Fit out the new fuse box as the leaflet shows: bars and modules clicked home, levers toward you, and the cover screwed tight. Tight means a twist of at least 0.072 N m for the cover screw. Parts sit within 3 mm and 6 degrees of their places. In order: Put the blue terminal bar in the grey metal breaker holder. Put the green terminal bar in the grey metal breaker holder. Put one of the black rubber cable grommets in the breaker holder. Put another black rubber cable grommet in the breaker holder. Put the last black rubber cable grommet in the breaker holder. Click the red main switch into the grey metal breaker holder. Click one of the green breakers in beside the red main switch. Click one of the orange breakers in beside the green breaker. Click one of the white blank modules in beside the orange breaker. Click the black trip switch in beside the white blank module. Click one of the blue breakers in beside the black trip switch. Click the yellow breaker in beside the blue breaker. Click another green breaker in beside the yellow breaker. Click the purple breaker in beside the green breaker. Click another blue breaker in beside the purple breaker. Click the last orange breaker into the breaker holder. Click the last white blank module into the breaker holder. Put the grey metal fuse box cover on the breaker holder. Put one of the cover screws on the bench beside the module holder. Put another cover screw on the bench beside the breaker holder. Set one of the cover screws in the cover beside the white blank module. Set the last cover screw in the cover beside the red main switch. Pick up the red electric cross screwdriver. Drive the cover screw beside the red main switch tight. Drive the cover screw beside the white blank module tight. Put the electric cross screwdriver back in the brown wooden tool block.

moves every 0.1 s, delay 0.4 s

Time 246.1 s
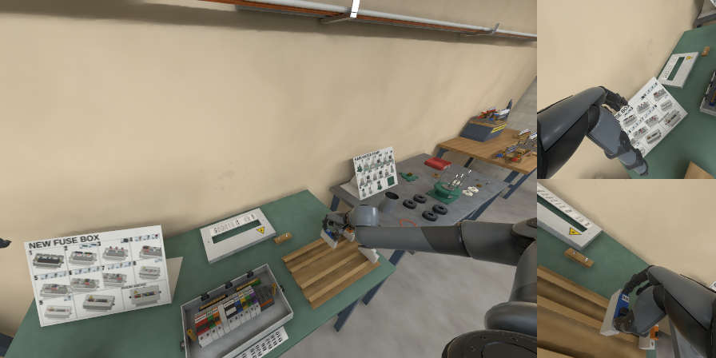C535 R566656376498600501468498595024t516519623i526574625m506545563r486543556e614561289 L365577291502600500499500400096t517513622i529394623m506393625r482393621e380573191 E486534

R460497472
R460497473
R460497473e492512509
R459497472e490514511
R459497471e488517511
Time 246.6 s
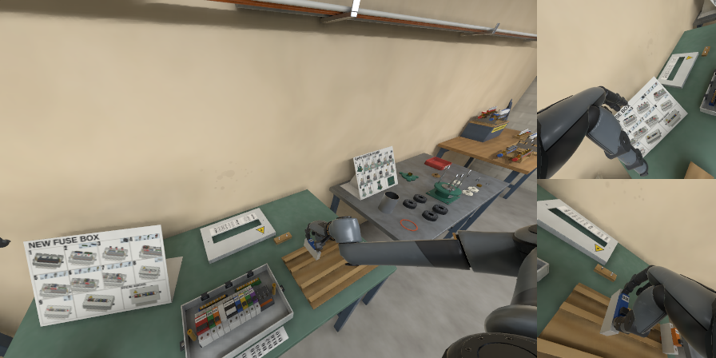C535 R544654360498600501469498595024t516519623i526574625m506545563r486543556e614565289 L365576291502600500499500400096t517513622i529394623m506393625r482393621e380573191 E486534

R459497471e486520511
R460497471e483522512
R461500469e482524512
R464502469
R465505469
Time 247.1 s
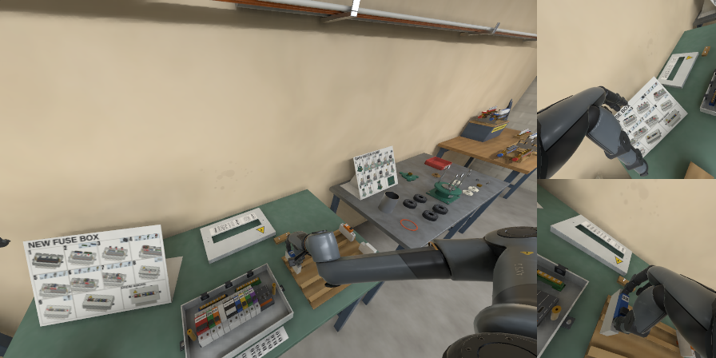C535 R522653345498600501468498595024t516519623i526574625m506545563r486543556e608573294 L365577291502600500499500400096t517513622i529394623m506393625r482393621e381573191 E486534

R470512474
R476521482
R483524489500501500500e482520502
R488521493
R492515496
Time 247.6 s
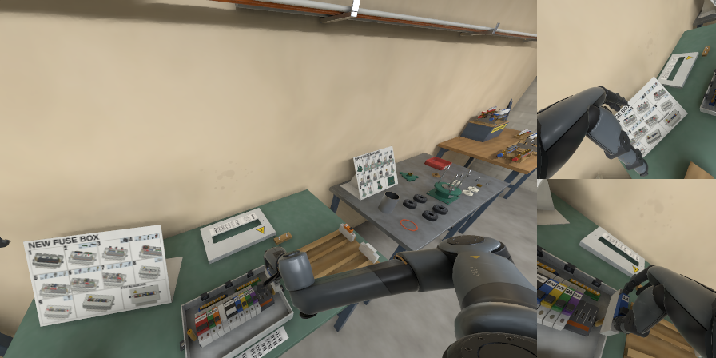C535 R502654329497600501468498595024t516519623i526574625m506545563r486543556e597588299 L365576291502600500499500400096t517513622i529394623m506393625r482393621e380573191 E486534

R495509497
R497504498
hold
hold
hold
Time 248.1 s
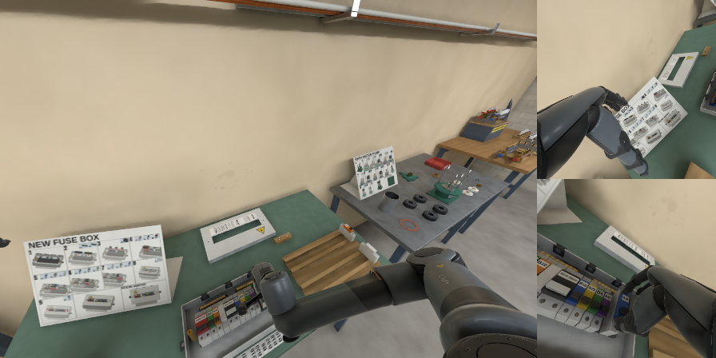C535 R495664324498600501469498595024t516519623i526574625m506545563r486543556e590596299 L365577291502600500499500400096t517513622i529394623m506393625r482393621e381573191 E486534

R499500500
R499502500
R499503500
R499504499
R500504500
R500503500
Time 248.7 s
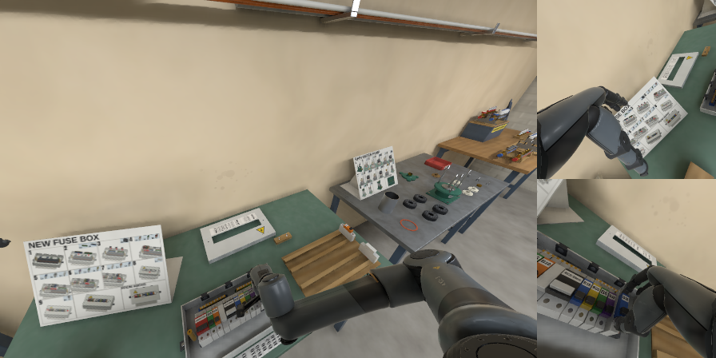C535 R494665324498600501469498595024t516519623i526574625m506545563r486543556e589596299 L365577291502600500499500400096t517513622i529394623m506393625r482393621e380573191 E486534

R500503500t505521496
R500503499
hold
hold
hold
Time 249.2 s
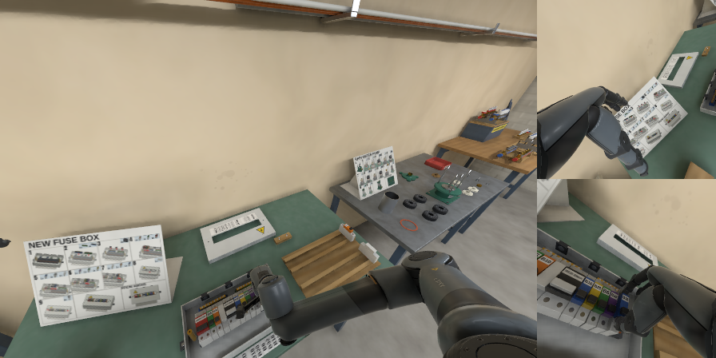C535 R494667324498600501469498595024t517519624i526574625m506545563r486543556e589597299 L365577291502600500499500400096t517513622i529394623m506393625r482393621e380573191 E486534

R500501500
R500503500
R500504500
R501504501
R501504501
R501503500
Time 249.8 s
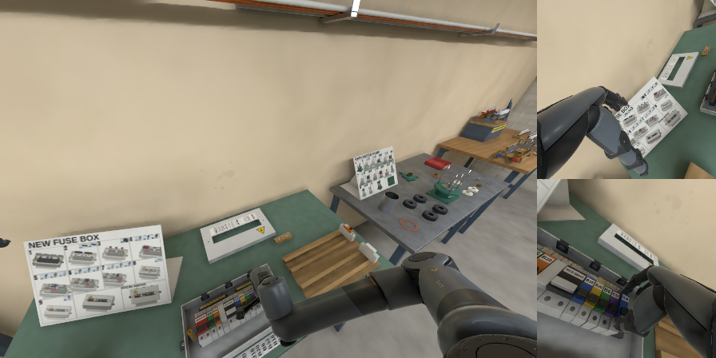C535 R494668324498600501469498595024t517519624i526574625m506545563r486543556e588598299 L365577291502600500499500400096t517513622i529394623m506393625r482393621e380573191 E486534

R501505500
R501506501
R502507501
R502508501
R503509501
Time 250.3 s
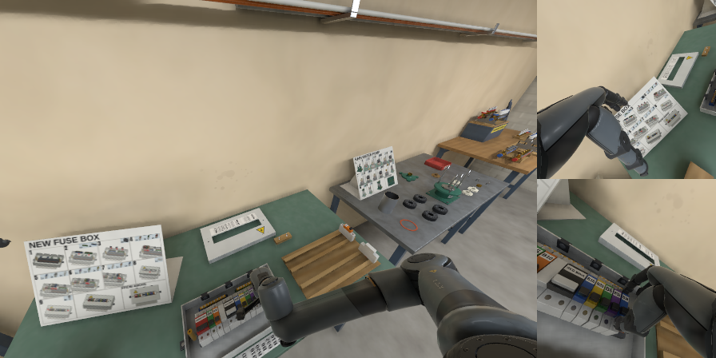C534 R494670324497600501469498595024t517519624i526574625m506545563r486543556e588598299 L365577291502600500499500400096t517513622i529394623m506393625r482393621e381573192 E486534

R503510501
Rt501521495
hold
R503510501501500499500
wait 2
R503508501t502516497i499485497
R503507501t501513498i499488498
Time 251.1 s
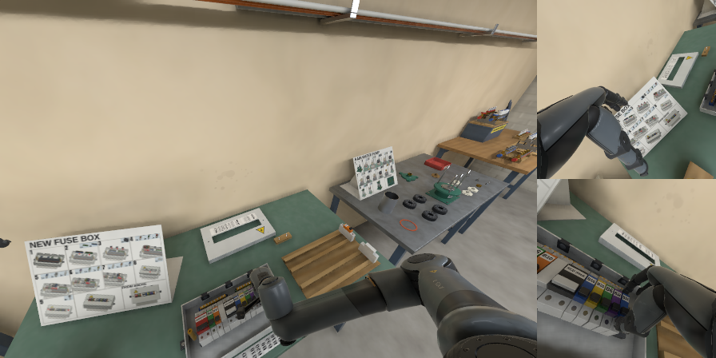C534 R494670325497600501469498595024t516519623i526573625m506545563r486543556e588598299 L365577291502600500499500400096t517513622i529394623m506393625r482393621e381573192 E486534

R502505501t501511498i499490498
R502503501t501509499i499492499
R502502501t501508499i500493499
R501500501t501507499i500494499e499497503
Rm500500501r500500501
Rt501506499i500495499
R501499499r500500502
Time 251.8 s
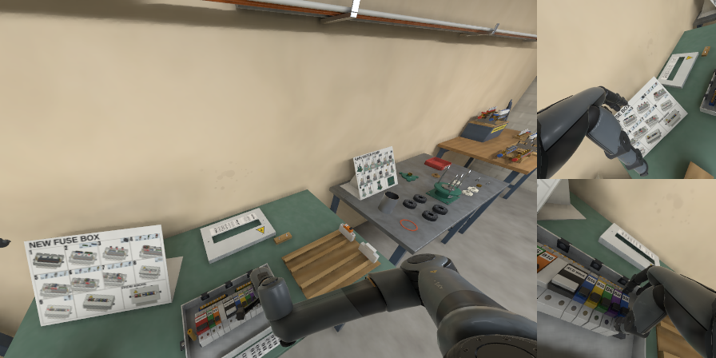C534 R494670324497600501469498595025t516518623i526574625m506545563r486543556e588598299 L365577291502600500499500400096t517513622i529394623m506393625r482393621e381573192 E486534

R500498499t501506500m500500501
R500497500m500500502
hold
R500498500r500499501
R500497500
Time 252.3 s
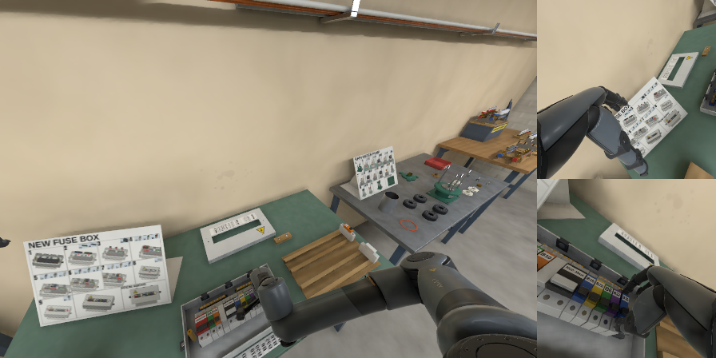C535 R494669324498600502469498595025t516518623i526575625m506545564r486543557e588598299 L365576291502600500499500400096t517513622i529394623m506393625r482393621e380573191 E486534

Rm500499501
hold
hold
Rt501511498i499490498r500500501
Rt502518497i499483497
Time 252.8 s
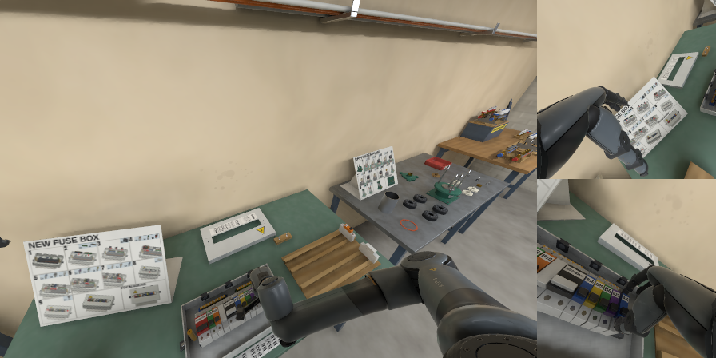C535 R494668324498600502469498595025t516518624i526574625m506545566r487542559e588597299 L365577291502600500499500400096t517513622i529394623m506393625r482393621e380573191 E486534

Rt502522495i498480495m500501499r500501499
Rt503522495i498479495m500501498r500501498
hold
R500499500m500500498r500500498
R500498500
R500497500
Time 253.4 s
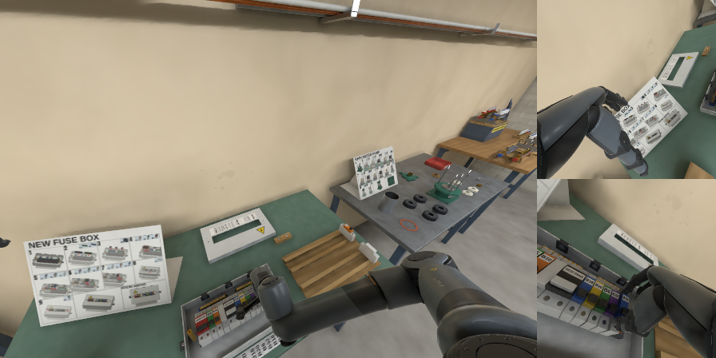C535 R494668324498600502469498595023t515519623i526574625m506545565r487543558e588597299 L365577291502600500499500400096t517513622i529394623m506393625r482393621e381573191 E486534

R500496500
R500495499
R500495499
R500496500
R500497500
Rt505521495i498478494
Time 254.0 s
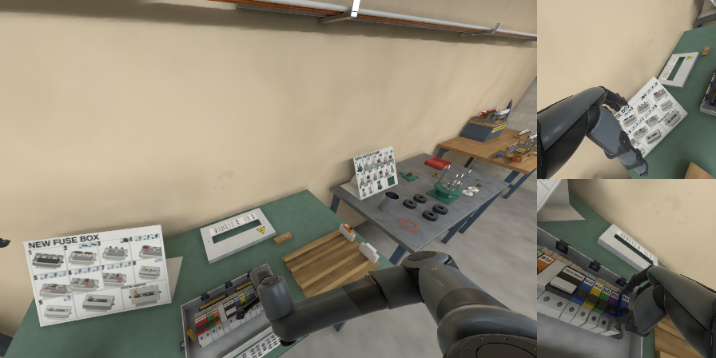C535 R494667324498600502469498595023t515520623i526574625m506545564r486542556e589597299 L365577291502600500499500400096t517513622i529394623m506393625r482393621e380573191 E486534

hold
hold
R500500499501502499500
R499501498502503499500
R499502498502502499500
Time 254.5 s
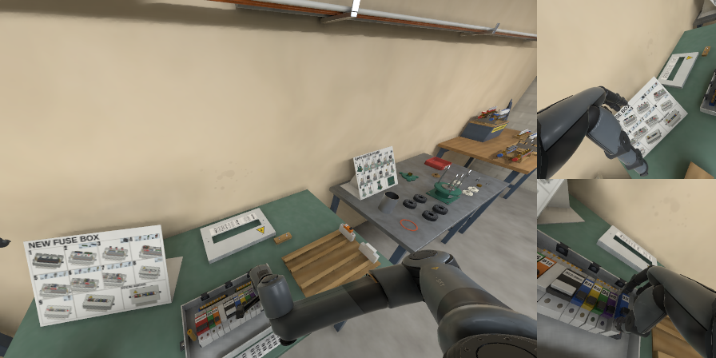C535 R494666324498600502469498595023t515520623i526574625m506545564r486542556e589597299 L365577291502600500499500400096t517513622i529394623m506393625r482393621e380573191 E486534

R500503500
R500503500501501500500
R500503499
R500503499500500500500
R500503500t506521495
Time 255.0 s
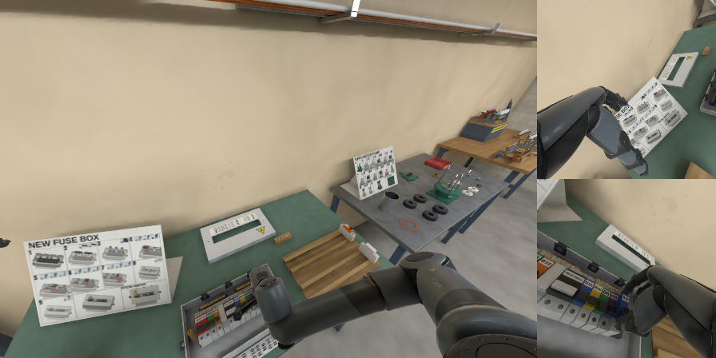C535 R494666324499600504472496596023t515520623i526574625m506545564r486542556e587598299 L365577291502600500499500400096t517513622i529394623m506393625r482393621e381573191 E486534

hold
hold
hold
R500502500
R500503500
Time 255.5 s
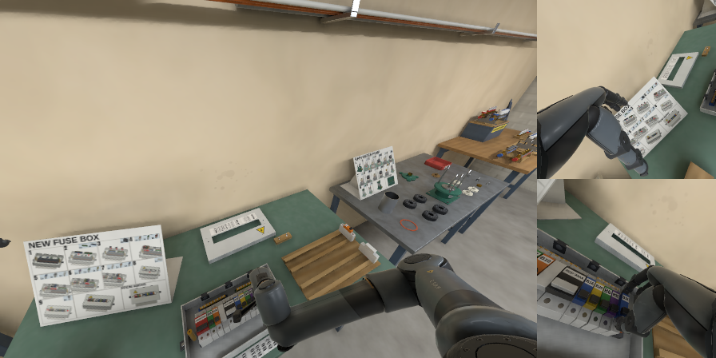C535 R494668324499600504472496596023t516520623i526574625m506545564r486542556e587599299 L365577291502600500499500400096t517513622i529394623m506393625r482393621e380573191 E486534

R500504500
R500504500
R500503500
R500504500
R500505500
R501506500
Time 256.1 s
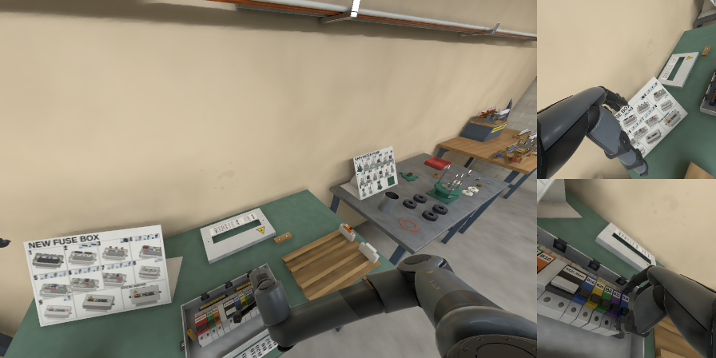C534 R494669324499600504472496596023t516519623i526574625m506545564r486542556e587600299 L365577291502600500499500400096t517513622i529394623m506393625r482393621e380573191 E486534

R501507500
R501508500
R501509500
R501510500
Rt503521496i498479495
hold
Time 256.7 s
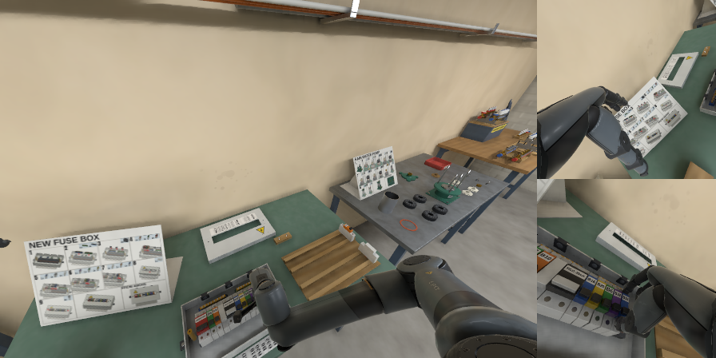C534 R493670324499600504472496596023t515519623i526574625m506545564r486542556e586600299 L365577291502600500499500400096t517513622i529394623m506393625r482393621e380573192 E486534

R501510500
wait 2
R502509500t504517497i499483496
R501507500t503514498i499486497
R501505500t503511499i499489498
R501503500t503510499i499490498
R501502500t503509499i500492498e500498502
R501500499t502508500i499493499
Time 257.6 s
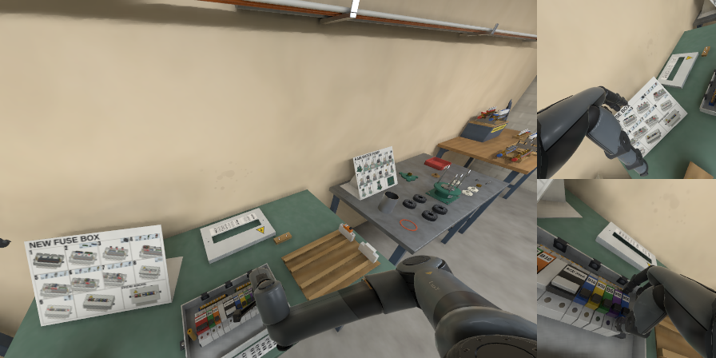C534 R493670324499600504472496596023t515519623i526574625m506545564r486542556e586600299 L365577291502600500499500400096t517513622i529394623m506393625r482393621e380573192 E486534

hold
Rt502507499r500500501
R501499500i499493499m500500501
R501498500t502506499
R500497500m500500502r500500501
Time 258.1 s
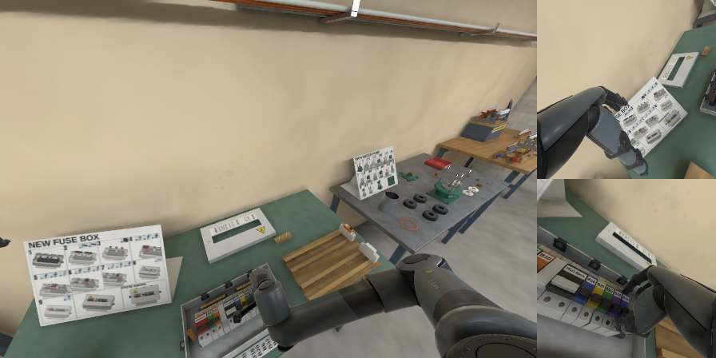C535 R494669324499600504472496596024t515519624i526575625m506545564r486542556e587599299 L365576291502600500499500400096t517513622i529394623m506393625r482393621e380573191 E486534

R500497500
R500497500r500499501
R500497500
Rr500500501
Ri499494499r500500501
hold
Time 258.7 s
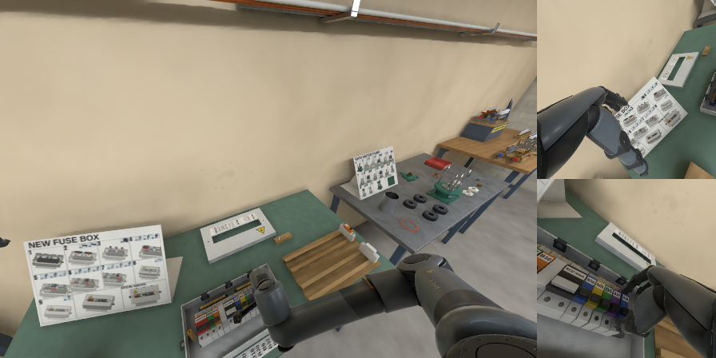C535 R494668324499600504472496596025t515519623i526575625m506545566r487542558e587599299 L365576291502600500499500400096t517513622i529394623m506393625r482393621e380573191 E486534

hold
Rt501511499i499489498m500499501
R500499500t502518497i499482496
Rt502522495i498478494m500500499r500501499
Rt503522495i498478494m500501498r500501498
hold
R500499500m500500498r500500498
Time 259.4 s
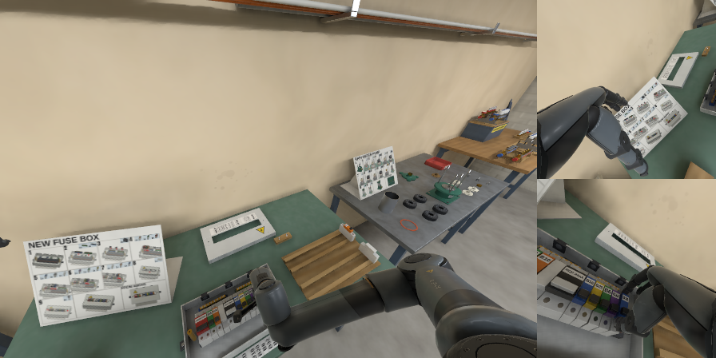C535 R494668324499600505472495596024t515519623i526574625m506544566r487542559e587599299 L365576291502600500499500400096t517513622i529394623m506393625r482393621e380573191 E486534

hold
R500498500
R500496500
R500495500
R500496499
R500496499
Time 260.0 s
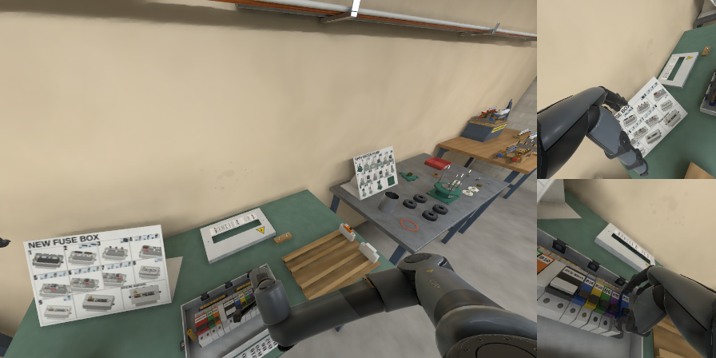C535 R494668324499600504472496596023t514520623i526574625m506544564r486542556e587599299 L365576291502600500499500400096t517513622i529394623m506393625r482393621e380573191 E486534

R501497500
hold
Rt506522495i498478494
hold
hold
